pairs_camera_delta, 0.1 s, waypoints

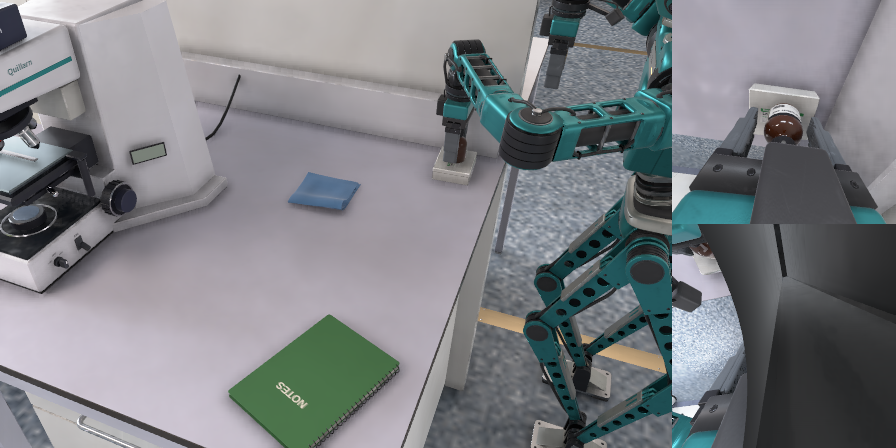R 460 -318 1251, 1 80 60, 39 -56 73, 94. L 260 -167 1306, 1 80 60, 39 -56 74, 72. Camera 716, -1 -80 -60

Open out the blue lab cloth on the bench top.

R: position x=+0 y=+0 z=+0 | L: position x=+0 y=-48 z=-36 rotation rx=+0.3 ry=+0.1 rz=-0.1
